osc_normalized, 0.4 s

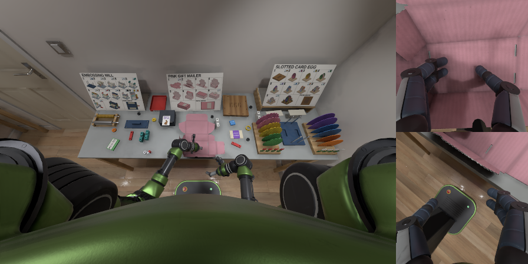R 259 -104 53, 26 40 -88, 66 -74 -14, 92, tips 0 -55 145, 12 54 146, -12 54 146. L 419 32 21, 35 -1 -94, -17 -98 -6, 51, tips 0 34 146, 12 -34 146, -12 -34 147. Base. Head 0 64. Camera 90 0 951, 43 0 -90, 0 -100 0

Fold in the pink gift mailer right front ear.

[0.243, 0.088, -0.121, 0.000, 0.000, 0.000, -0.47, 0.000, 0.000, 0.000, 0.000, 0.000, 0.000, 0.000, 0.000, 0.000, 0.002, 0.000, 0.001, -0.031, 0.003, 0.007, 0.07, 0.000, 0.007, -0.004, 0.000, 0.000, 0.000, 0.000, -0.007, -0.002, 0.000, 0.000, 0.000, 0.000, 0.000]
